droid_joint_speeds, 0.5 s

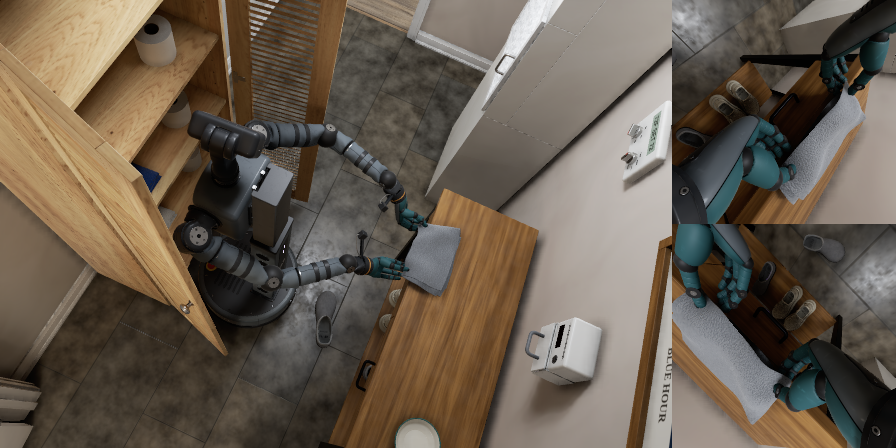R joints -62 43 -118 63 -66 -38 158, -566 -263 817, -100 3 -9, 9 24 -97, 8, tips 16 36 123, 21 60 125, 4 59 124, -13 55 122, -28 57 109. L joints -58 -1 -116 47 -22 -26 116, -562 -94 805, -98 -17 8, -1 48 88, 19, tips 15 -29 124, 21 -63 125, 4 -63 125, -13 -63 122, -27 -66 110. Torso joints 603. Camera -346 549 2402, 4 -39 -92, -91 -39 13

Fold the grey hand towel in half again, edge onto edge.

[0.00, 0.00, 0.00, 0.00, 0.00, 0.00, 0.00, 1.00, 0.000, 0.000, 0.000, 0.000, 0.000, 0.000, 0.000, 0.000, 0.000, 0.000, 0.000, 0.000, 0.000, 0.000, 0.000, -0.01, 0.00, 0.00, -0.01, -0.01, 0.00, 0.01, 1.00, 0.002, -0.023, -0.007, -0.002, 0.015, -0.003, 0.000, 0.008, -0.003, 0.000, 0.008, 0.000, 0.000, 0.009, 0.000, 0.000]
